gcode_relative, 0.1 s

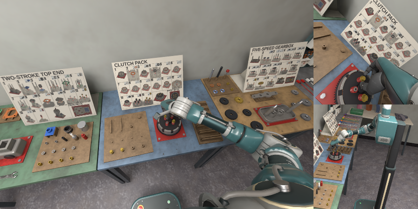R 504 -142 905, 0 -2 -100, 98 20 -1, 11, tips 14 29 125, 15 65 125, 6 44 66, -10 40 59, -22 40 54. Base. Head -11 53. Camera 125 -19 1528, 59 -11 -80, -19 -98 0

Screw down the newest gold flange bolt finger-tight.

G91 G1 X-0.4 Y1.4 Z0.2 A0.1 B0.0 C10.8 S9.4
M100 (thumb) 0.9 -0.2 0.0
M100 (middle) 0.0 -0.5 3.7
